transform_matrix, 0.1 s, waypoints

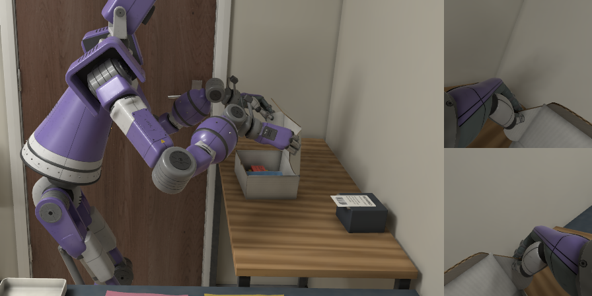R 596 -139 201, 66 54 -52, 66 -75 6, 0, tips 15 40 124, 22 51 125, 4 53 125, -13 53 122. L 596 151 201, 67 -53 -52, -65 -76 -5, 0, tips 15 -39 124, 20 -51 125, 5 -52 124, -13 -51 122. Base. Camera 111 -1710 748, 16 93 -33, 99 -15 6
right matrix: 0.363 0.656 0.662 0.596 0.379 -0.753 0.539 -0.139 0.851 0.055 -0.522 0.201; gripper: 0.000; thumb: 0.015 0.040 0.124; index: 0.022 0.051 0.125; middle: 0.004 0.053 0.125; ring: -0.013 0.053 0.122
left matrix: 0.369 -0.646 0.669 0.596 -0.370 -0.762 -0.532 0.151 0.853 -0.051 -0.519 0.201; gripper: 0.000; thumb: 0.015 -0.039 0.124; index: 0.020 -0.051 0.125; middle: 0.005 -0.052 0.124; ring: -0.013 -0.051 0.122
base: 0.000 0.000 0.000

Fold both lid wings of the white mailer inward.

right matrix: 0.393 0.604 0.694 0.594 0.347 -0.796 0.496 -0.133 0.852 0.046 -0.522 0.201; gripper: 0.001; thumb: 0.018 0.065 0.112; index: 0.020 0.037 0.118; middle: 0.004 0.045 0.121; ring: -0.012 0.048 0.119
left matrix: 0.393 -0.600 0.697 0.591 -0.341 -0.799 -0.495 0.144 0.854 -0.043 -0.519 0.199; thumb: 0.018 -0.066 0.111; index: 0.020 -0.039 0.119; middle: 0.005 -0.044 0.121; ring: -0.012 -0.045 0.118
